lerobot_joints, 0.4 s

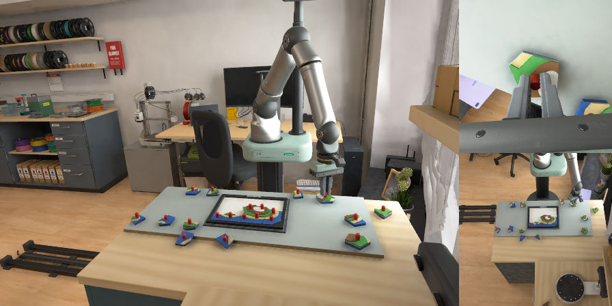R joints -34 38 1 117 -1 25 7, 410 259 48, 0 0 -100, 49 -87 0, 11. Torso joints 594. Base. Camera 1441 170 544, -92 -24 -31, -23 97 -6
{"j1.pos": -34.1, "j2.pos": 37.8, "j3.pos": 1.1, "j4.pos": 116.9, "j5.pos": -1.3, "j6.pos": 25.0, "j7.pos": 6.8, "grip.pos": 10, "t1.pos": 593.6, "forward.pos": 0.0, "left.pos": 0.0, "turn_left.pos": 0.0}

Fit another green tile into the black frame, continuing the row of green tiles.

{"j1.pos": -33.1, "j2.pos": 33.6, "j3.pos": 1.4, "j4.pos": 117.2, "j5.pos": -1.2, "j6.pos": 29.1, "j7.pos": 6.1, "grip.pos": 0, "t1.pos": 593.6, "forward.pos": 0.0, "left.pos": -0.1, "turn_left.pos": 0.0}
